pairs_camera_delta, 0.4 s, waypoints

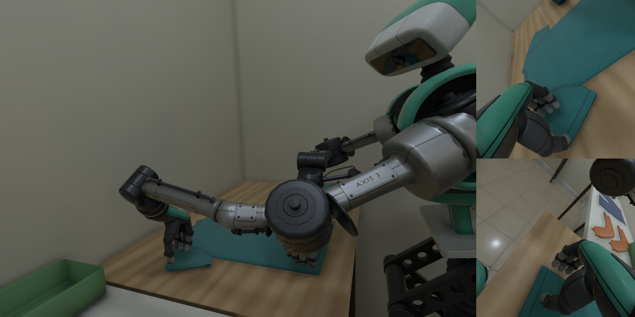R 169 217 669, 6 99 15, -40 16 -90, 47, tips 15 16 125, 21 78 125, 4 78 125, -12 79 122, -28 80 109. L -146 229 719, 1 99 17, -36 16 -92, 47, tips 15 -16 124, 21 -78 125, 4 -78 125, -12 -78 122, -28 -80 109. Base. Camera 1160, -6 -99 -15

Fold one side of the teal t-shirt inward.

R: position x=+0 y=+4 z=+1 thumb thumb_x=+0 thumb_y=+0 thumb_z=-1 index index_x=+0 index_y=+0 index_z=+0 middle middle_x=+0 middle_y=+0 middle_z=+0 ring ring_x=+0 ring_y=+0 ring_z=+0 little little_x=+0 little_y=+1 little_z=+0 | L: position x=+0 y=+4 z=+1 rotation rx=-0.1 ry=-0.1 rz=+0.0 grip=+1 thumb thumb_x=+0 thumb_y=+0 thumb_z=+0 index index_x=+0 index_y=+0 index_z=+0 middle middle_x=+0 middle_y=-1 middle_z=+0 ring ring_x=+0 ring_y=+0 ring_z=+0 little little_x=+0 little_y=+0 little_z=+0 | base forward=+0 left=+0 turn_left=+0.0
